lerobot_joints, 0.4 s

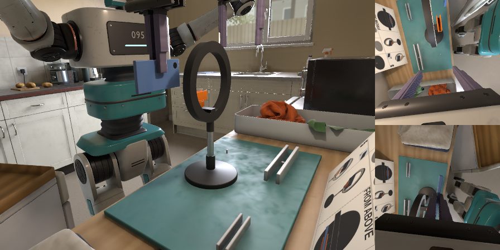R joints 116 33 -87 104 -65 101 -25, 392 -117 1138, 0 0 -100, -99 -15 1, 8. L joints 125 40 -92 97 120 -106 -21, 410 184 1194, 0 0 -100, -99 -15 0, 100. Torso joints 390. Base. Camera 815 -452 1161, -68 67 -29, 71 70 -4
{"right_j1.pos": 115.6, "right_j2.pos": 33.0, "right_j3.pos": -87.0, "right_j4.pos": 103.9, "right_j5.pos": -64.6, "right_j6.pos": 101.0, "right_j7.pos": -24.5, "right_grip.pos": 7, "left_j1.pos": 124.9, "left_j2.pos": 39.9, "left_j3.pos": -91.9, "left_j4.pos": 96.9, "left_j5.pos": 119.8, "left_j6.pos": -106.5, "left_j7.pos": -20.5, "left_grip.pos": 78, "t1.pos": 390.2, "forward.pos": 0.0, "left.pos": 0.0, "turn_left.pos": 0.0}

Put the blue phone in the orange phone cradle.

{"right_j1.pos": 115.9, "right_j2.pos": 22.2, "right_j3.pos": -86.0, "right_j4.pos": 99.0, "right_j5.pos": -63.7, "right_j6.pos": 99.2, "right_j7.pos": -18.7, "right_grip.pos": 0, "left_j1.pos": 124.9, "left_j2.pos": 40.0, "left_j3.pos": -91.8, "left_j4.pos": 97.0, "left_j5.pos": 119.8, "left_j6.pos": -106.5, "left_j7.pos": -20.5, "left_grip.pos": 78, "t1.pos": 390.3, "forward.pos": -0.2, "left.pos": 0.0, "turn_left.pos": 0.0}
